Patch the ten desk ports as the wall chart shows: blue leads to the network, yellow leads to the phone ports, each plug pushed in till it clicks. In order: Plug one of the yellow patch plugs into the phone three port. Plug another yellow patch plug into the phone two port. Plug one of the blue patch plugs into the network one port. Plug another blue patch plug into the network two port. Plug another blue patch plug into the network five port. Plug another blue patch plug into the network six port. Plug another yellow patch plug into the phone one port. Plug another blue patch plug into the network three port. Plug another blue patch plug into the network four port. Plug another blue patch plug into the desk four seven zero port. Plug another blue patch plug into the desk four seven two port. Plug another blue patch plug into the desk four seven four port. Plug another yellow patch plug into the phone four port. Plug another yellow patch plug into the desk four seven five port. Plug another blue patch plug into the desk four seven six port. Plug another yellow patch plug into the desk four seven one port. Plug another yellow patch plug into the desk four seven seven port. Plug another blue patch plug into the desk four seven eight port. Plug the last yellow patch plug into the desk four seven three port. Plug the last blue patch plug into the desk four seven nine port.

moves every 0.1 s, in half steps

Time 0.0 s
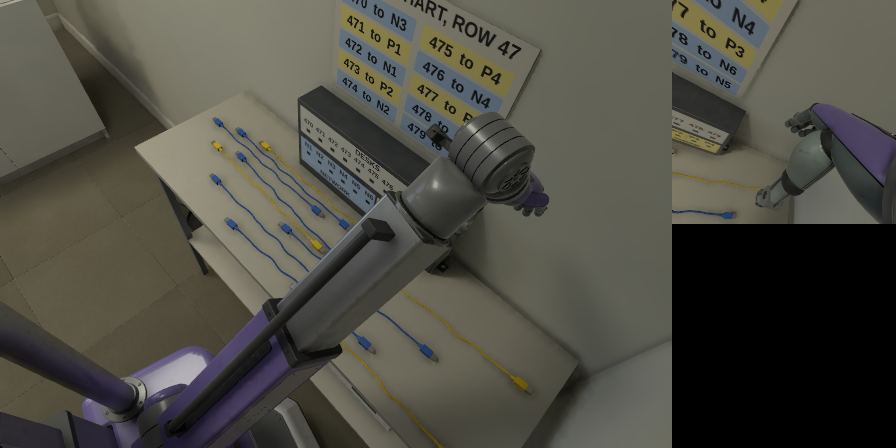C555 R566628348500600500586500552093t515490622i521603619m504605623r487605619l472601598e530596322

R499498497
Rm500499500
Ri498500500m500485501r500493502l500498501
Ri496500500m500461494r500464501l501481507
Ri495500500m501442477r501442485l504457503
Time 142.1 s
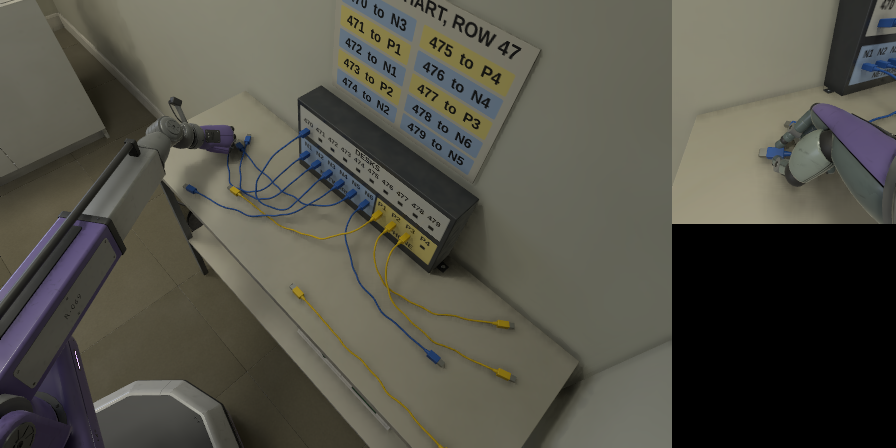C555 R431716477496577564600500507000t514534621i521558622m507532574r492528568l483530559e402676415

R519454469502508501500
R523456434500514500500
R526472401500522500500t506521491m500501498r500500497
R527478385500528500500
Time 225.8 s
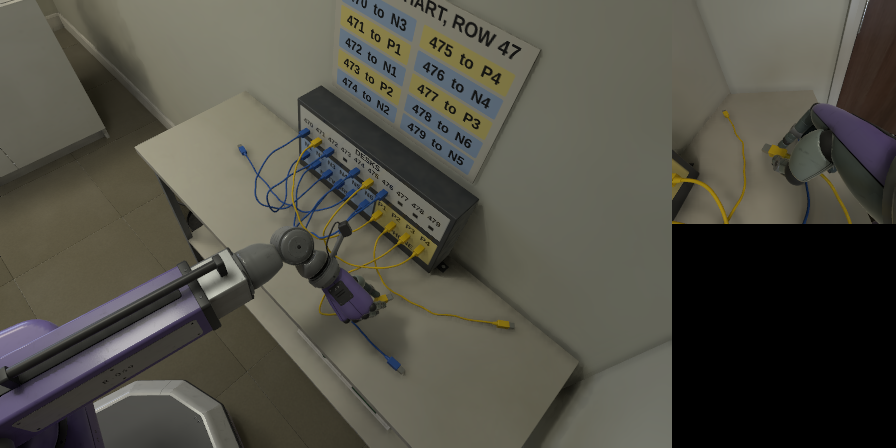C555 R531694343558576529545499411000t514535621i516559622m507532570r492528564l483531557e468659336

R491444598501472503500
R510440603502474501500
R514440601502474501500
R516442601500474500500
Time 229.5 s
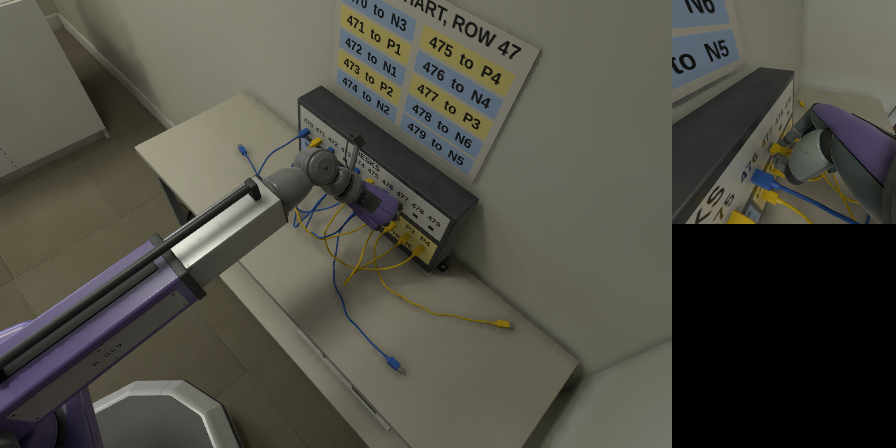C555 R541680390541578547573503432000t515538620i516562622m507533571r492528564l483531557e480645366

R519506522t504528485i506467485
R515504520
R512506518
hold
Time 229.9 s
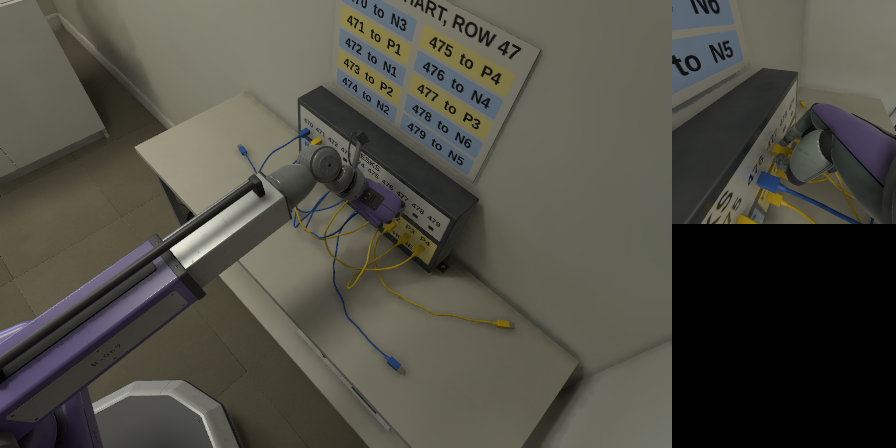C555 R542679391541578547573503431000t511539619i516563622m507533570r492528564l483531557e482644368

hold
R504506505t508525488i506467487l501500500
R499506497t506518492i504476492
R499506497t501506498i501492498r500500499l500500501
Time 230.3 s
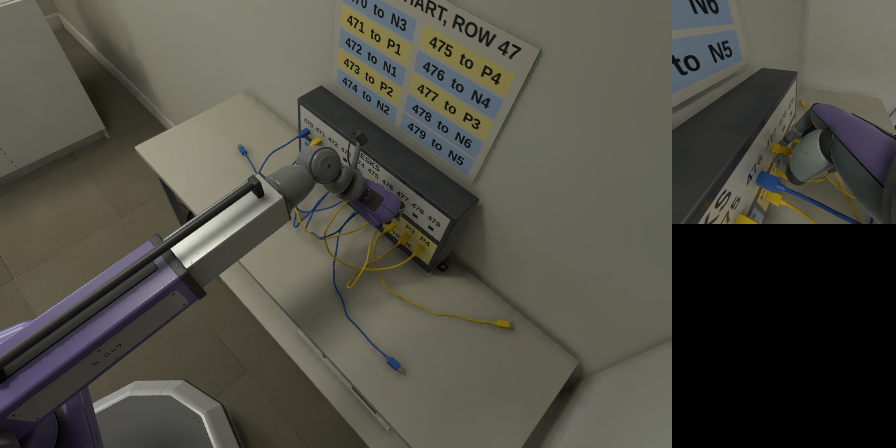C555 R542680391541578547573503432000t512539620i516563622m507533570r492528564l483531556e481644367

R500504500t498500500i500501500r500500501l500500501
Rr500500501
Rt499500499i500501500r500500499
Rt500499499r500500499
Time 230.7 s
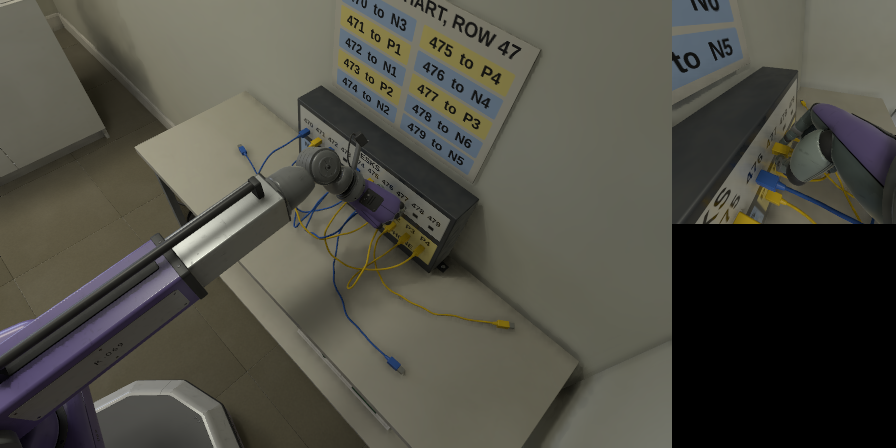C555 R542680391540578548573504432000t511537620i515566623m507533570r492528565l483531557e481645367

Rt500497499i500502500
Rt500496500i500503500
Ri500503500
R502498494t501495501m500500503r500500503l500500502
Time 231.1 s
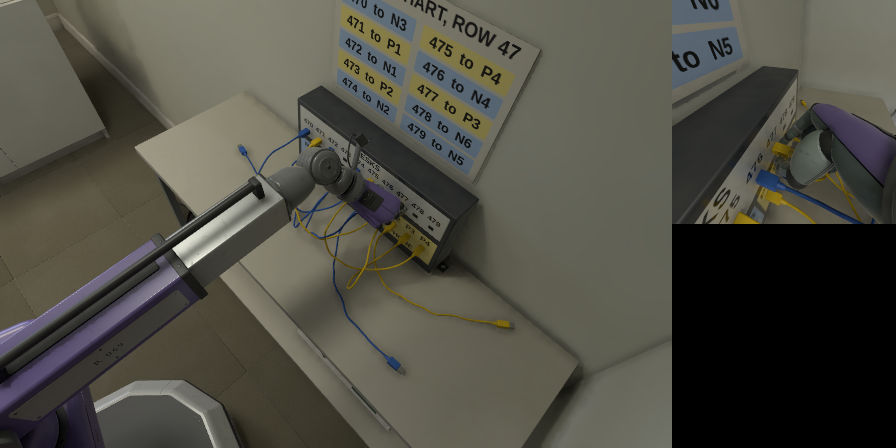C555 R542680391540578548573504432002t511534619i516568623m507533570r492528565l483531557e481645367

R501494491t504494503i499503501m499504517r499503513l499501514
R491474482500502500500i500499500
R478454468500506500500
R468456444498518499500t501504499i500496499m500501503r500501502l500501503
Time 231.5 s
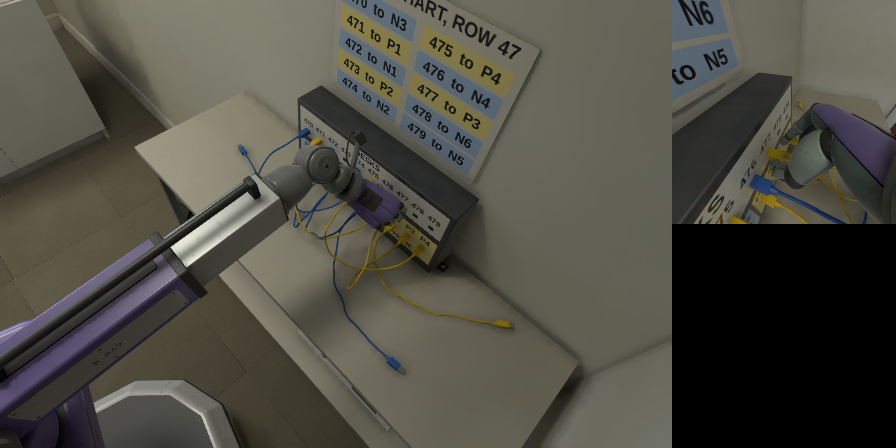C555 R540676387541578547572504431009t515528622i515568623m506536586r491531578l482532570e479641364

R466476426498530499500t501500500i499501500m500500501
R473508412498542499500t501500500
R483536404498552499500t501505499i501498500m500500499r500499499l501500500
R486550399498558499500t501513496i502489498m500498496r500499496l501500497
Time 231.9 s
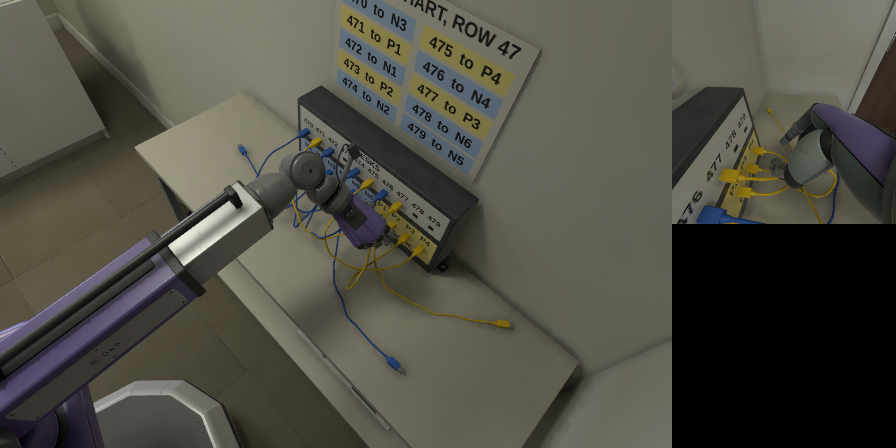C555 R535676370553578533550503414007t516530622i515568623m506536586r491531578l482532570e474642359

R486552399497558501500t501516494i502484496l502499496
R489554398497560501500t500510496i501489497m500498496r500499496
R492552401497560501500t499488504i499509502m500502503r500501502l500501503
R494552399497560501500t499488504i499513503m500502504
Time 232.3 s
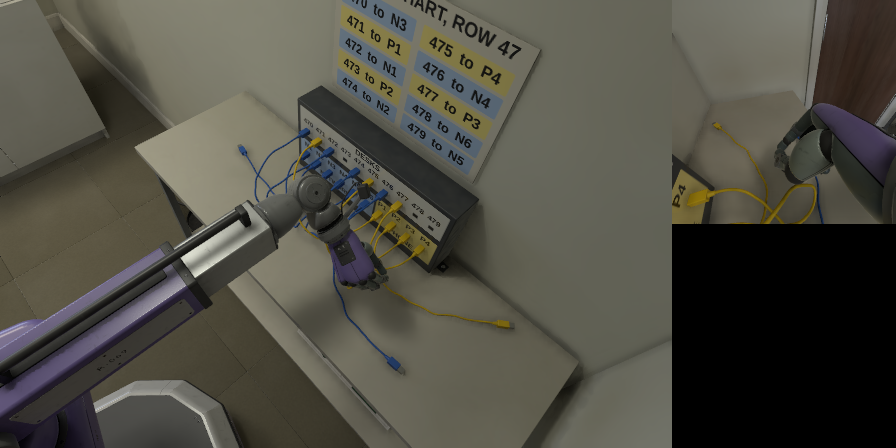C555 R534687348562578508511502401000t516541618i517557621m506535583r492531575l483531567e477651355

R494550399497560501500t499487504i499509502m500501503
R492548398497558501500i499503500m500500501
R490550397497558501500
R490550397498558499500t500499500
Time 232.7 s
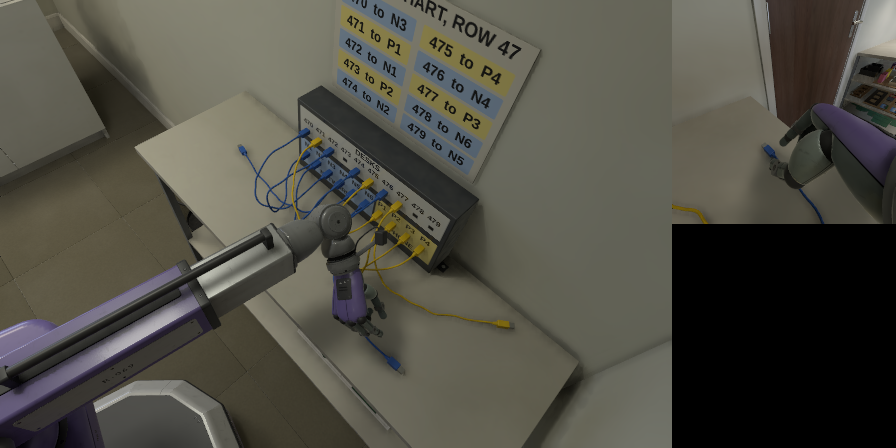C555 R532698326561577482470501405008t515528622i515567622m506536586r492532578l482532570e486660348

R490548404498556499500
R493538425497544501500
R493526447499532502500
R496512471500518500500
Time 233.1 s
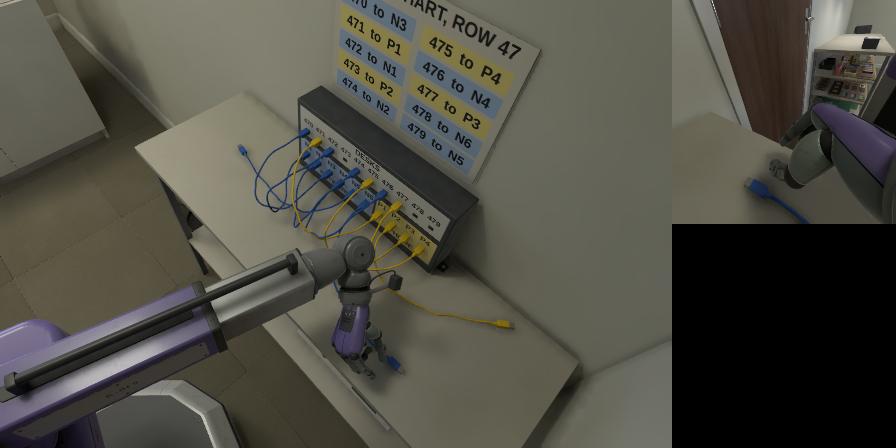C555 R530706310552577463442500418008t515528622i515567622m506536586r492532578l482532570e496668340

hold
hold
hold
hold
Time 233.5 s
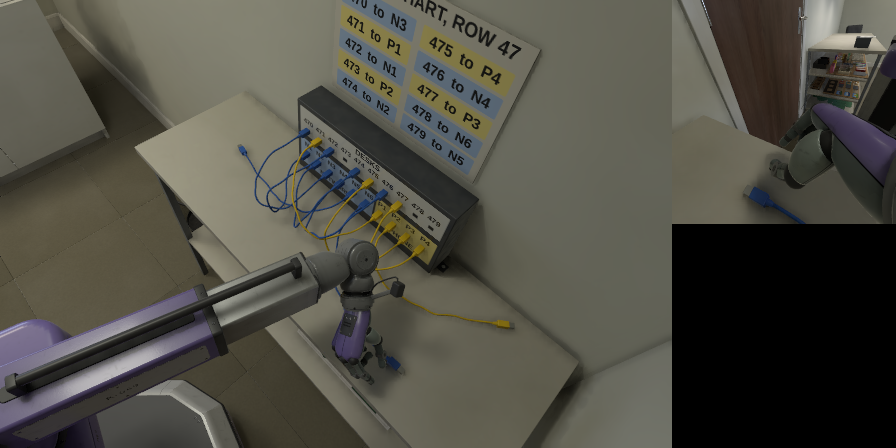C555 R530706308551577461440500420008t515528622i515567622m506536586r492532578l482532570e497668339

R515506510
R530514523
R540520530499498502500
R540520527
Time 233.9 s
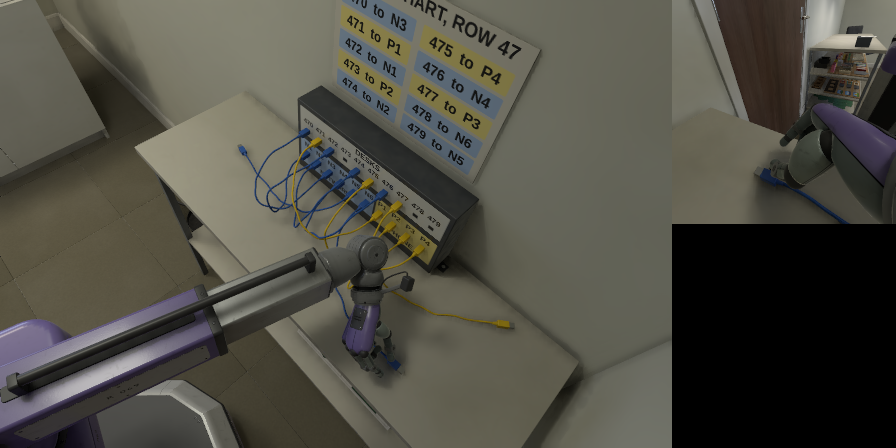C555 R536710313551577461440499420008t515528622i515567622m506536586r492532578l482532570e502671343

R530524520
R518528512t500502500i500504501
R508528506i500501501
R505524503i500499500
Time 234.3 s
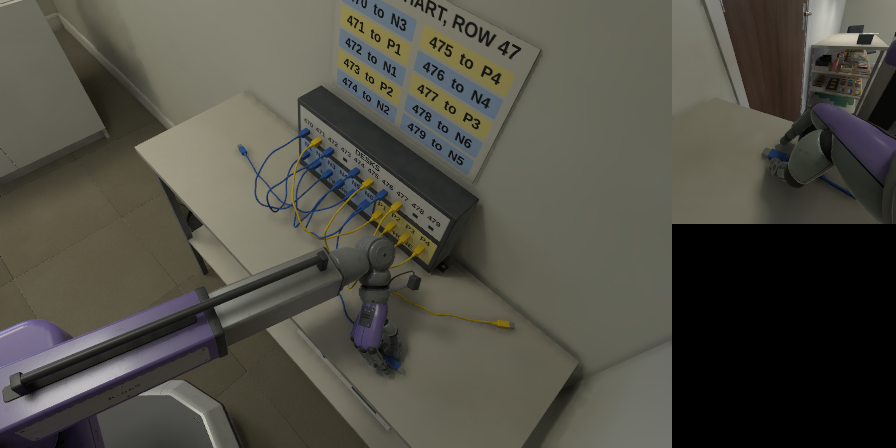C555 R540715316551577461440499420008t515530622i515569623m506536586r492532578l482532570e507676347

R502514501t500503500
Rt501508498i501492499m500500498r500499498l501500499
R499500497t499500500i500498500m500500501r500499500l500500501
Rt499503499i500498500m501500500r500499499l500500501
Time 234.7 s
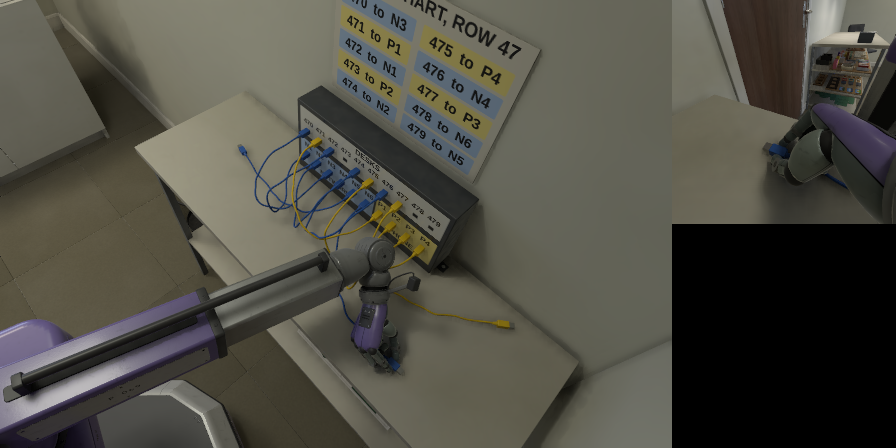C555 R540717316551577461440499420001t516534621i516564622m506536586r492531578l482532570e507677347

Rt500508497i501493498m500499497r500499497l501500498
Rt501515495i502485496m500498496r500499496l502499496
Rt501512496i502489497m500498496r500499496
Rt501508498i501493499m500498496r500499496l502499496
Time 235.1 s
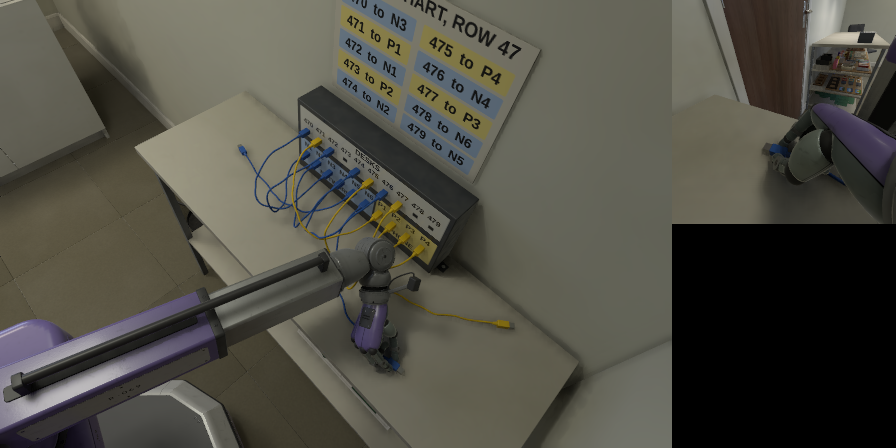C555 R540717316551577461440499420000t516537620i516562622m507534582r492530574l483531566e507677347

Rm500498496r500499496l501499496
Ri501491498m500499496r500499496l501499496
R499494502t501510497i502488497m500499496r500499496l501499496
R495472511500496500500t501511497i502488497m500499496r500499496l501500497
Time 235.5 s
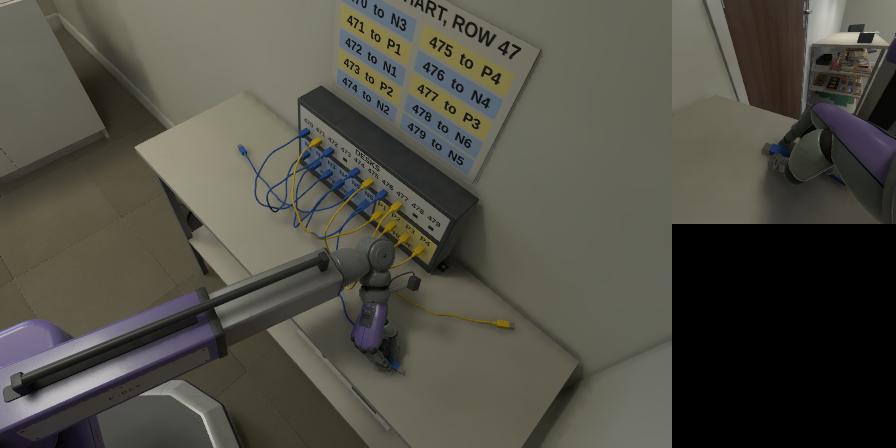C555 R540716317551577461440499420000t516537621i516562622m507533577r492529570l484530561e507677347

R488450521500490500500t501512496i502488497m500499496r500499496
R468444534500474500500t501513496m500499496r500499496l500501498
R450452546500458500500i502487497m500500496r500500496
R444452551501450498500t502514495i502486496l500501499
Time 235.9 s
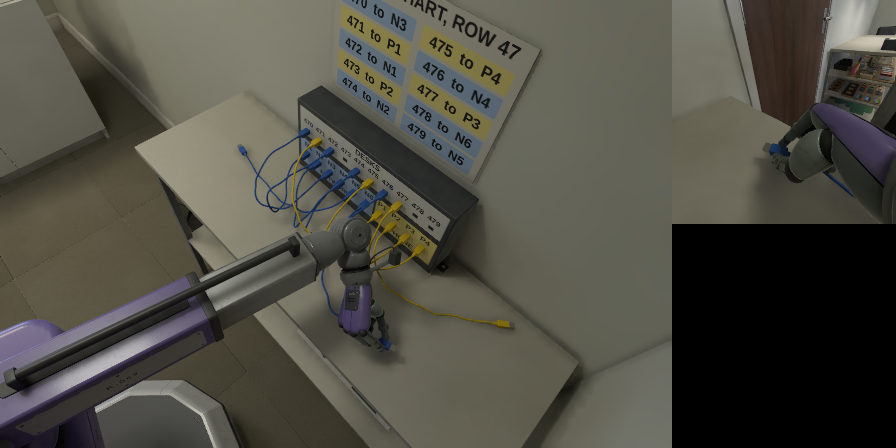C555 R533705325558577474459499409000t515537622i516562622m507532572r492528566l483531558e495669350

R452450552501450498500i502484496m500501498r500500497l500501499
R468450558500450500500t502514494m500501498r500500497
R486452560500450500500t502516493i502483495
R502454564500448500500t503519492i503482495r499501498
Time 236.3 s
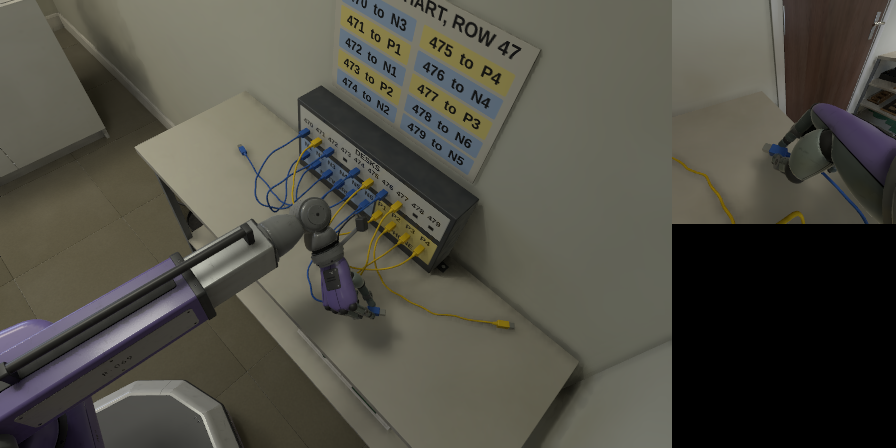C555 R528695339564577496495499400000t515537622i516561622m507533570r492528564l483531556e476660352

R516454566501448498500t503521491i503481494
R523454566501450498500
R527452567501450498500r500500499
R532452570501448498500
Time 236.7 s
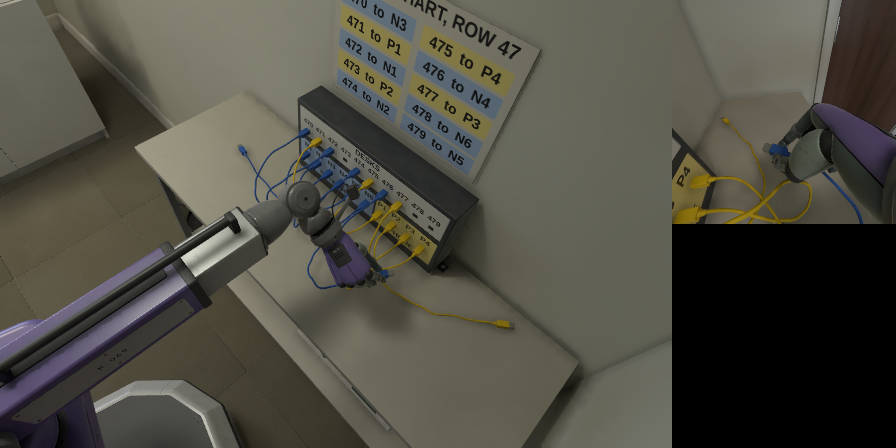C555 R533686354561577519531499405000t515537621i516562622m507533570r492529564l483531556e472652353

R535452570501448498500
R535452570503448499500
R533456568503452499500
R535470562501460498500
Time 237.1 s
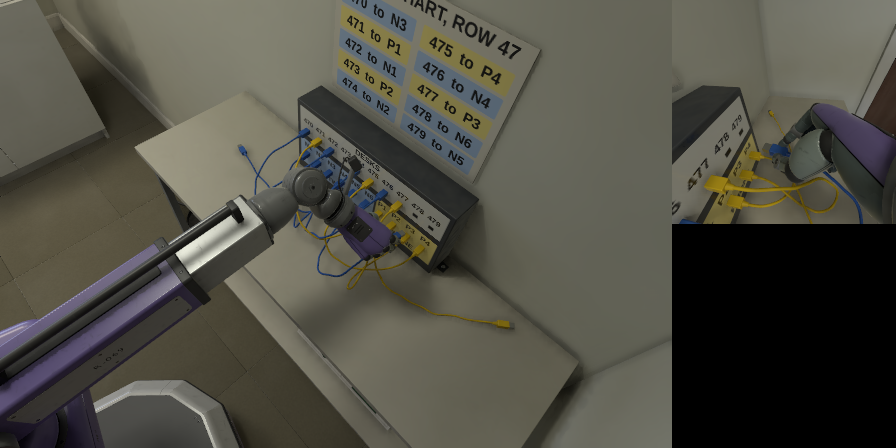C555 R539677370550577539562499421000t515537621i516562622m507533570r492529564l483531556e475644354

R536490554501470498500
R530512537503482499500
R523522523
R513518509
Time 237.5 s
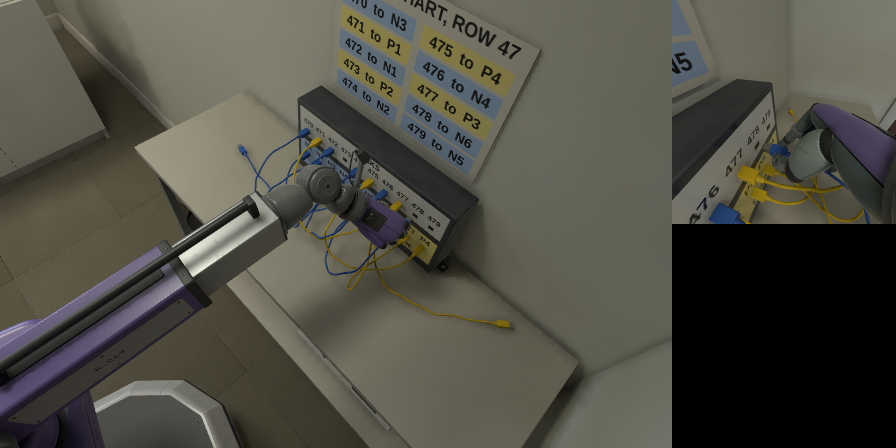C555 R545679378546577545570499429000t515537621i516562622m507533570r492529564l483531556e480645357

hold
R499500497500500500500
R499498497t504520491
hold
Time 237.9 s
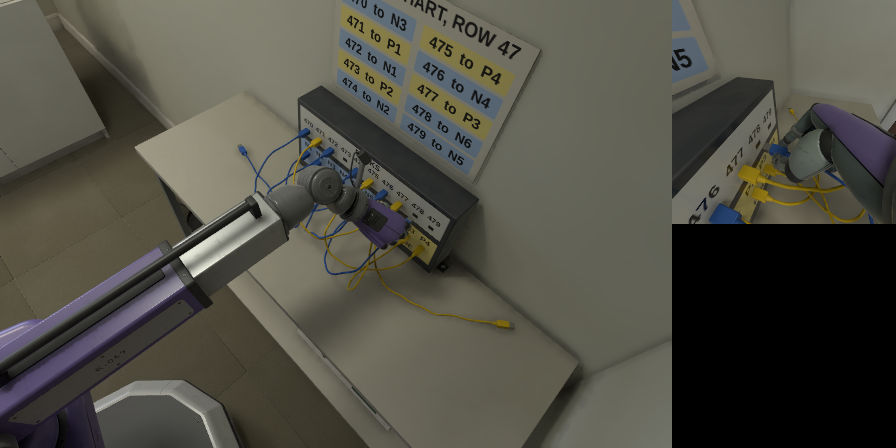C555 R545680378546577545570499429000t515537621i516562622m507533570r492529564l483531556e481646357

hold
R504496501503498502500
R511496505504496505500
R513496506504498505500
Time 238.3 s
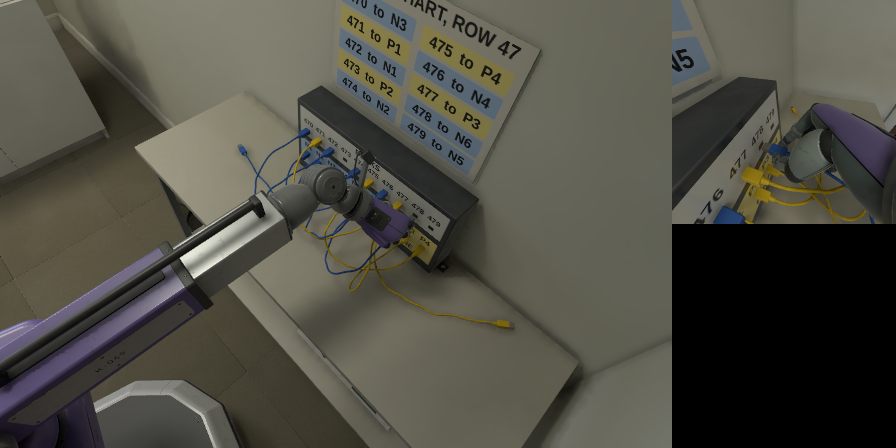C555 R546680379543577546571502430000t516537621i516562622m507533570r492529564l483531556e482645357

R510496507
R508496506502500501500
R508498506
R505498503
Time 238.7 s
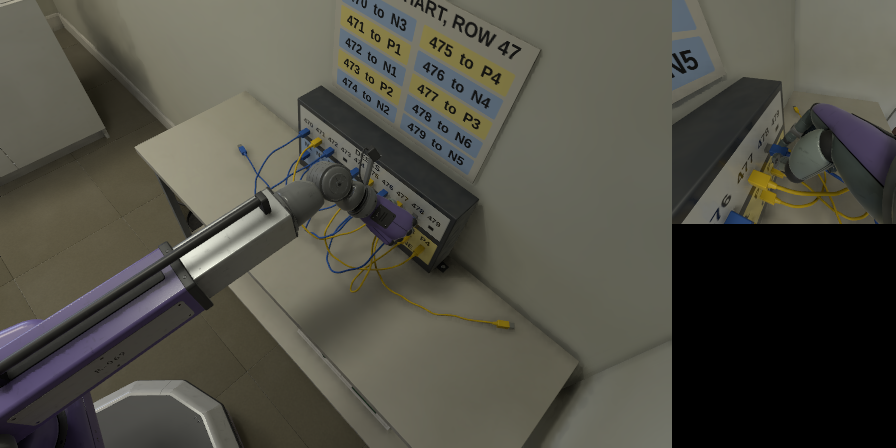C555 R548679381543577547571503430000t515538621i516562622m507533570r492529564l483531556e485645358

hold
hold
hold
R503500507t505524488i504476492
R504502515t506530483i506469487
